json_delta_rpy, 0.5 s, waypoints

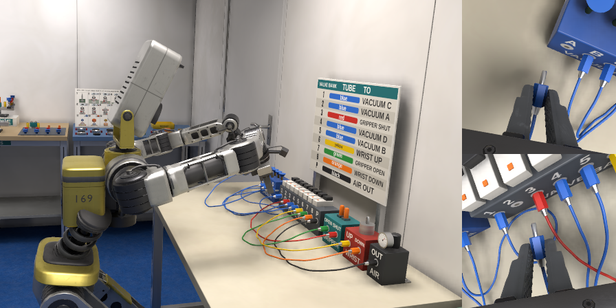R 552 110 96, 41 18 -89, -16 -95 -27, 15. L 551 369 95, 35 6 -93, 17 -99 0, 15. Base. Camera -87 -1348 521, 31 93 -19, 95 -31 6

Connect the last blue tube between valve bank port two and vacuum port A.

{"right": {"position": {"x": 31.0, "y": 22.8, "z": -35.3}, "rotation": {"roll": 2.3, "pitch": -0.5, "yaw": 9.7}, "grip": 0.10}, "left": {"position": {"x": 31.0, "y": -14.3, "z": -35.1}, "rotation": {"roll": -0.1, "pitch": -0.2, "yaw": -9.2}, "grip": 0.10}, "base": {"forward": -0.1, "left": 0.0, "turn_left": 0.0}}
